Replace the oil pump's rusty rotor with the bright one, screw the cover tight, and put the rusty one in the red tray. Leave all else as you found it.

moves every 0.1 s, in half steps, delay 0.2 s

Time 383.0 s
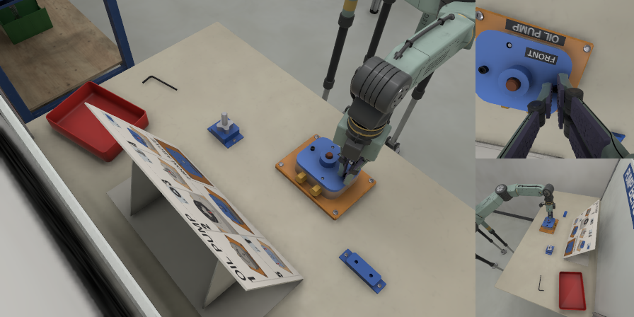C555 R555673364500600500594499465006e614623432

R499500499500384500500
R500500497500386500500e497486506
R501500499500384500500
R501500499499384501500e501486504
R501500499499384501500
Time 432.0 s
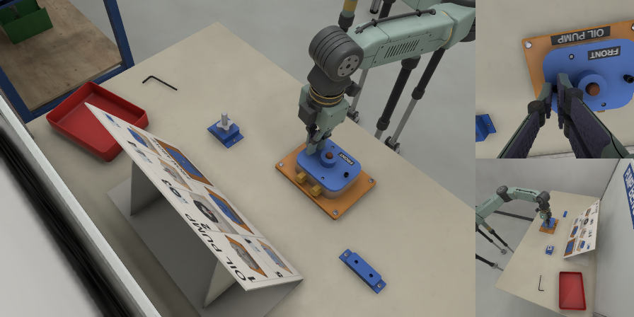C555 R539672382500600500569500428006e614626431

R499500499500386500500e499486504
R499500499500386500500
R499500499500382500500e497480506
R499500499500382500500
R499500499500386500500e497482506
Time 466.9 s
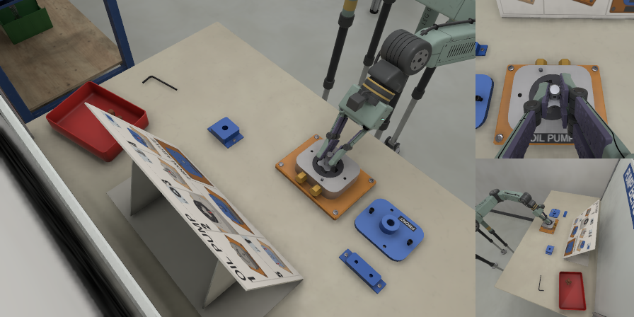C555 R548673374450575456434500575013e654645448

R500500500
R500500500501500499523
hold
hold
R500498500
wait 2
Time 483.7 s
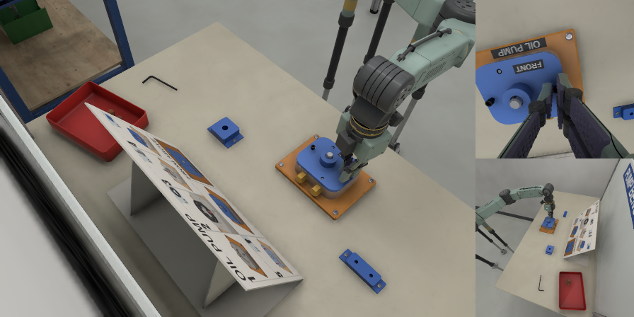C555 R555672364499600500527500404005e615633429

R503500500500616500500
R503500500500616500500e500500500
R501500499500616500500
R501500499499616499500e500502500
R501500499499616499500
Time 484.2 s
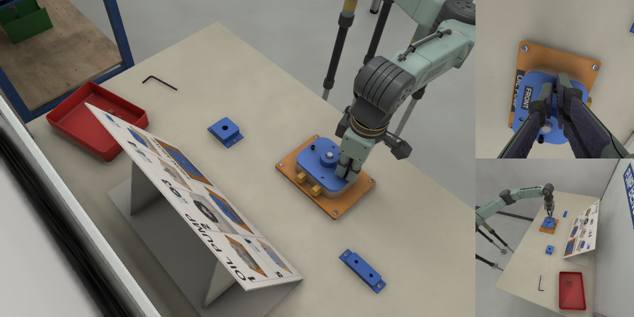C555 R556672364499600500427500432005e614634429

R501500499500608500507e501500501
R500500500500566500500
R500500500500522500500
hold
hold
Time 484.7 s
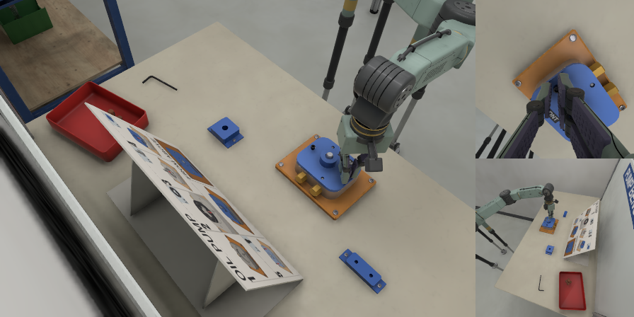C555 R556672364500600500400500498013e614634429

R500500500
hold
hold
R500500500500452500500
R499500501500404500500e501496501
R499500501500384500500
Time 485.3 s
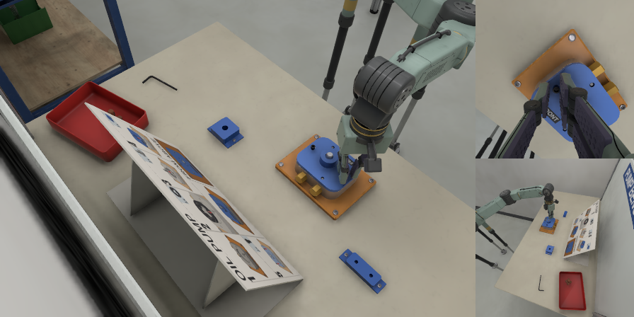C555 R556673364500600500400500494013e614634429

R500500503500386500500e504496501
R499500501500384500500
R500500500500382500500
R499500501500386500500e501498501
R497500500500386500500
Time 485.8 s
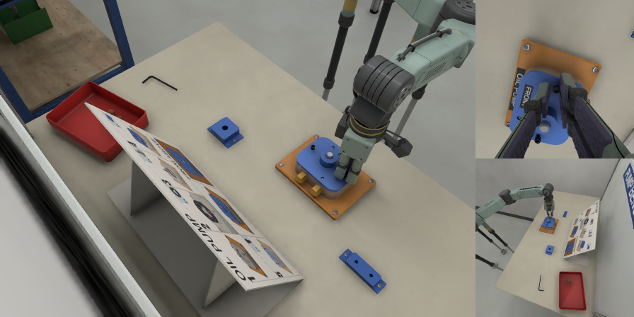C555 R556673364500600500468500405013e615634429

R497498500500382500500e499496501
R499500499500386500500
R499500499500384500500e499494501
R499500499501386501500
R500500500500382500500e501498501
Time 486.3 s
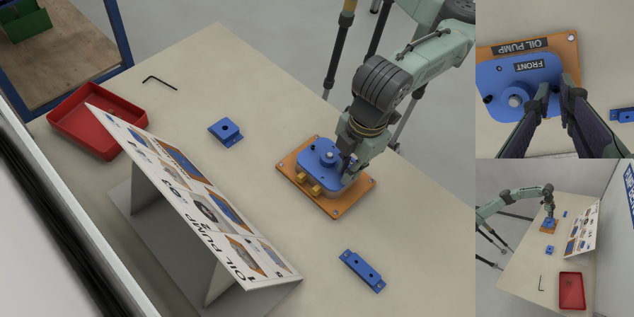C555 R555673364500600500569500427013e614633429

R500500500500384500500
R500500497500384500500e499494501
R500500497500384500500
R501500499500384500500e501496501
R501500499500384500500
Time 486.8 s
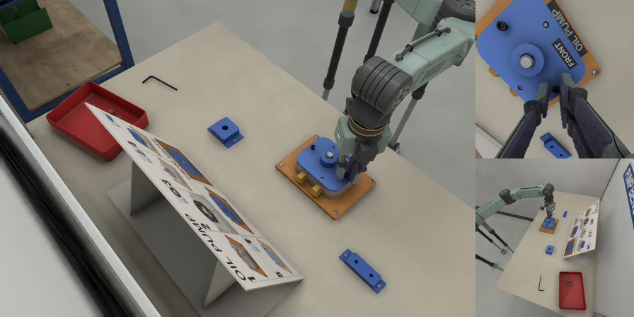C555 R555672364500600500596500528013e614632429

R501500499500384500500e503498503
R501502499500386500500
R501500499500386500500e503496503
R500500500500386500500
R503500500500384500500e503492503
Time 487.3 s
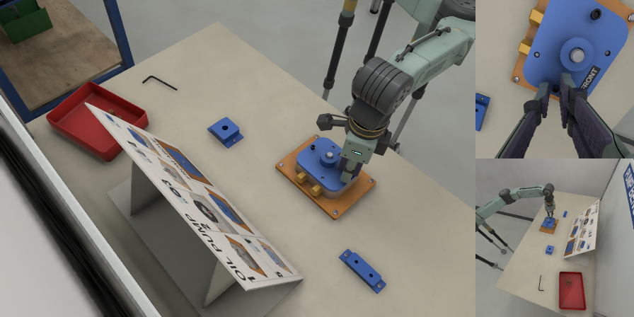C555 R555673363500600500520500598013e614632429

R501500501500392500494
R501498501500434500500
R500500500500478500500
hold
hold
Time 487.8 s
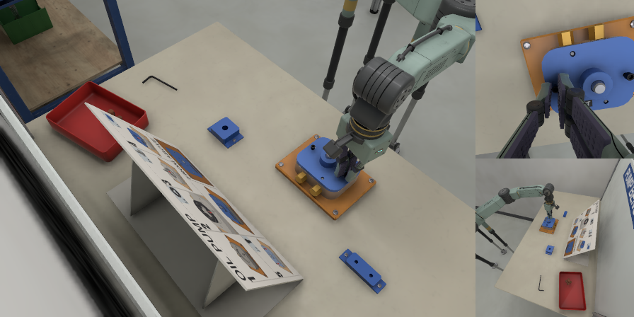C555 R556672364500600500448500586006e614631430

hold
R500502500500548500500
R500502500500596500500e499498499
R500502500500614500500
R500502500500616500500
R499502501500618500500e499502499
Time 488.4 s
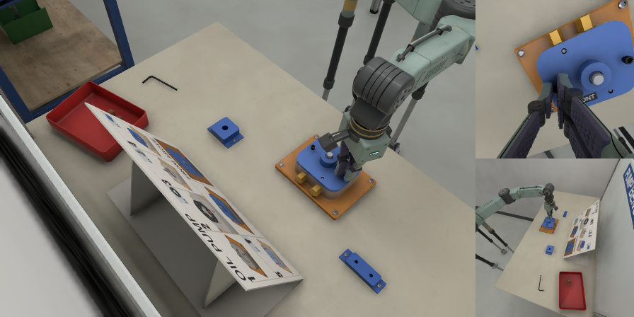C555 R555672364500600500491500600006e614631429

R499502501500614500500
R499502501500616500500
R499502501500614500500e503506500
R499502501500616500500
R500502503500614500500e503500500
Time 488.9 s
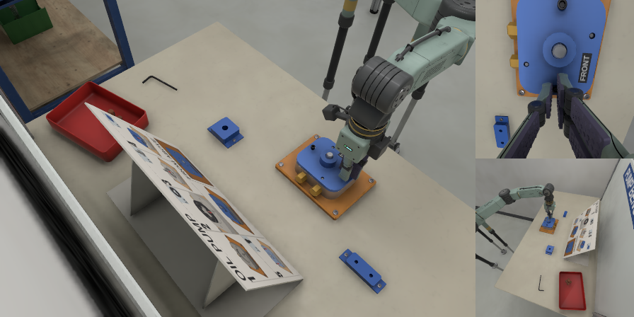C555 R555672364500600500585500553006e614632429

R500502503500616500500
R501502501500616500500
R501502501501616499500e501504501
R501502501501614499500
R501502501500614500500e503500500
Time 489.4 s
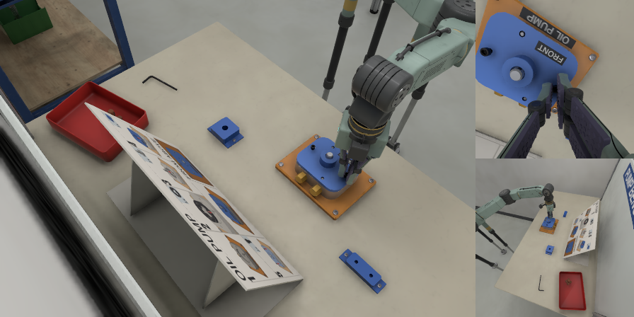C555 R555672364500600499586500449006e614633429

R501502501500614500500
R501502501500616500500e499498499
R501502501501616499500
R503502500500614500500
R503502500500614500500e501502499
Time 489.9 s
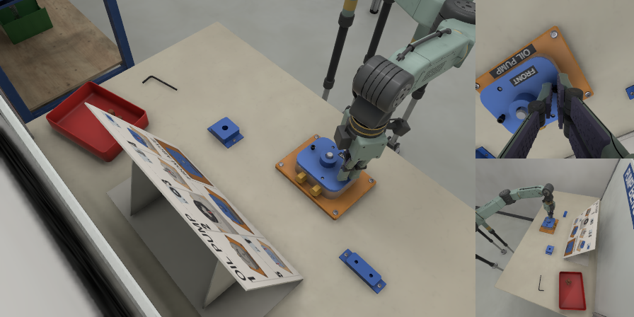C555 R555673364500600500494500400006e614633429

R503502500500618500500
R501502499500616500500e500502500
R501502499501616499500
R501502499501608499507e494498500
R500502500500568500500
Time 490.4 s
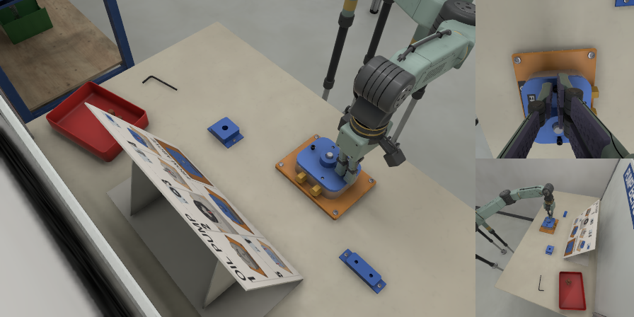C555 R556673364500600500414500449006e614634429

hold
hold
R500500500
hold
hold
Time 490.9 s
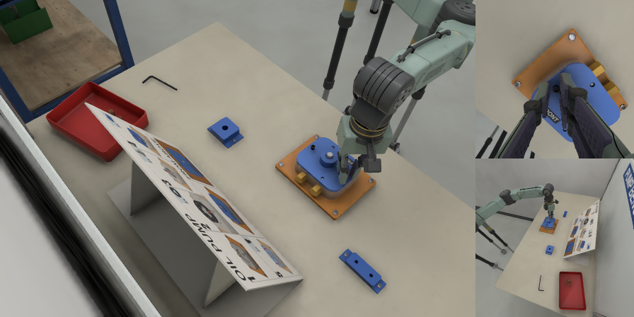C555 R556673364500600500400500498013e614634429

hold
R500500500500452500500
R500500500500404500500e499496499
R499500501500384500500
R499500501500386500500
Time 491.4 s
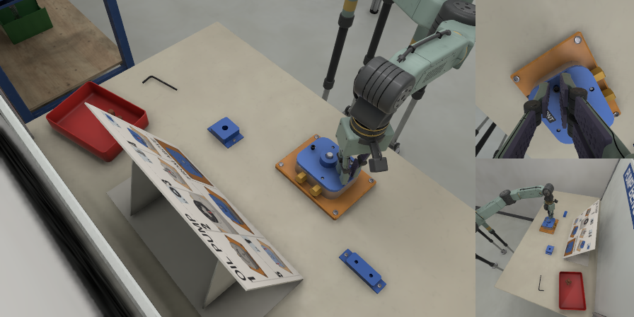C555 R556673364500600500407500463013e614634429

R499500501500384500500e499496499
R499500501500386500500
R499500501500386500500
R497500500500384500500e501500501
R499500499500386500500
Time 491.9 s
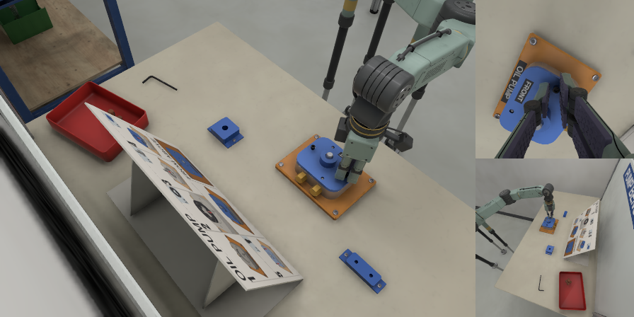C555 R556673364500600500479500402013e615634429

R500500500500384500500e501494501
R499502499500384500500
R499500499500386500500e497494500
R499500499500384500500
R500498500500386500500
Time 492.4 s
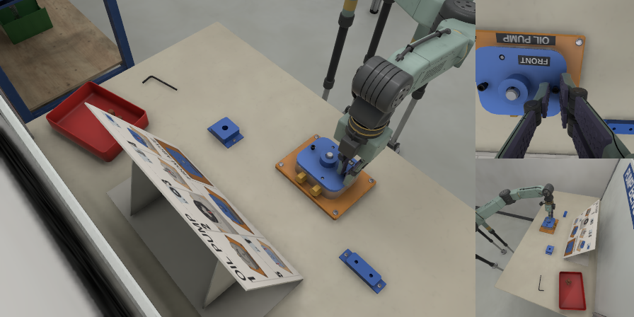C555 R555673364500600500583500445013e614633429

R499500499501386501500e499496501
R500500497500386500500
R501500499500382500500
R501500499500384500500e501496501
R501500499500384500500
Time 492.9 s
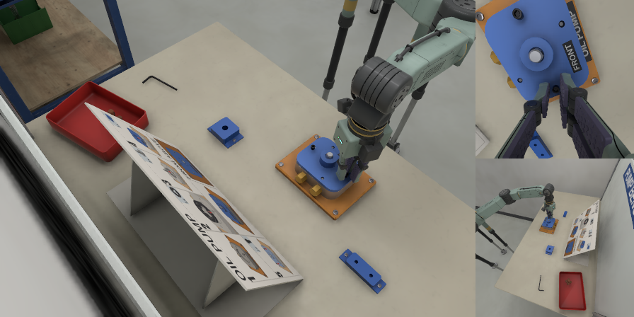C555 R555673364500600500588500548013e614633429

R501500499500386500500e501494501
R501502499500386500500
R503500500500384500500e501492501
R501500501500384500500
R501498501500392500494
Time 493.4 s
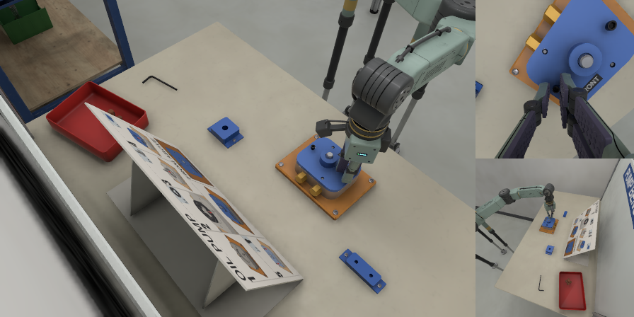C555 R555673363500600500498500600013e614631429

R500500500500432500500
hold
R500500500500496500500
hold
hold
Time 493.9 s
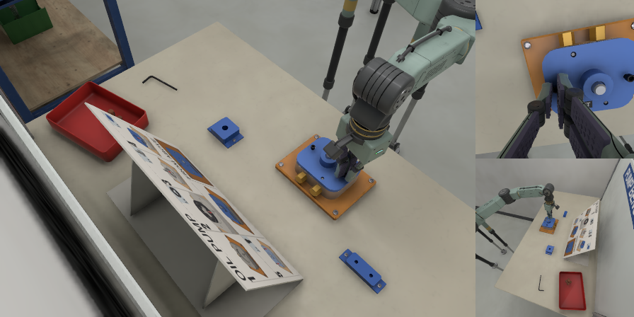C555 R556673364500600500448500586006e614631429

R500500500500550500500e501496501
R500500500500598500500
R500500500499614499500
R499500501500616500500e500502500
R499500501500616500500
R499500501500618500500e500502500
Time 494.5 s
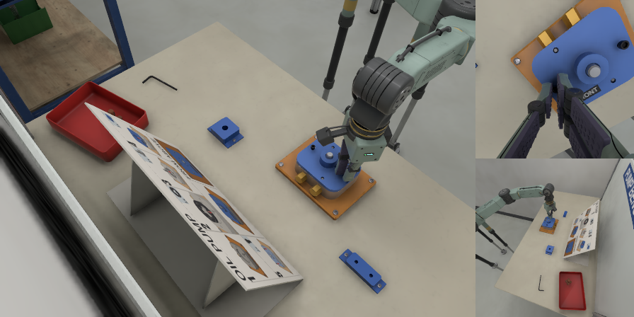C555 R555673364500600500513500599006e614632429

R499500501500614500500
R499500501500616500500e499500499
R499500501500616500500
R500500503500616500500
R500500503500616500500e503502500
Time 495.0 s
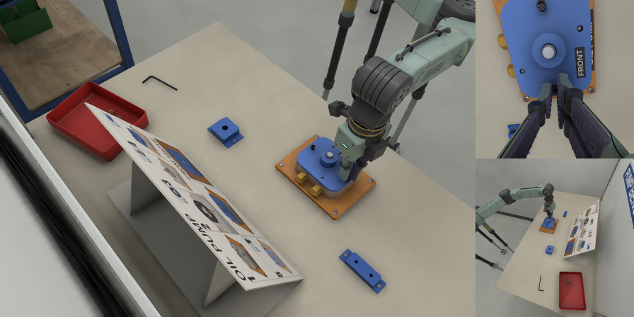C555 R555673364500600500590500544006e614632429

R500500503501616499500
R501502501501616499500e497500500
R501502501500616500500
R501502501500616500500e503502500
R501502501500614500500
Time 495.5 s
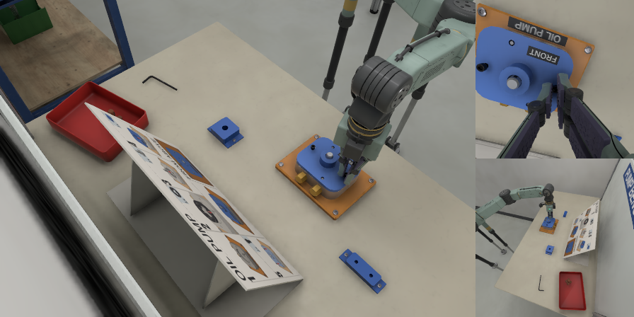C555 R555673364500600500580500440006e614633429

R501502501500616500500e503500500
R501502501500616500500
R503502500501616499500
R503502500501614499500e496498499
R503502500500616500500
